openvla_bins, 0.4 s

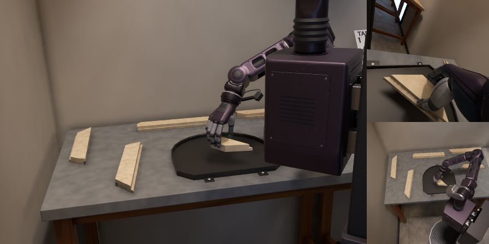R 126 57 1236, 5 94 32, -67 27 -69, 46, tips 12 12 104, 18 71 106, 3 71 105, -10 71 102, -23 68 91. Base. Camera 527, -5 -95 -32

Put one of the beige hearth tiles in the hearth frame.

128 128 128 128 128 128 99 128 128 128 128 128 128 128 128 128 128 128 128 128 128 128 110 111 174
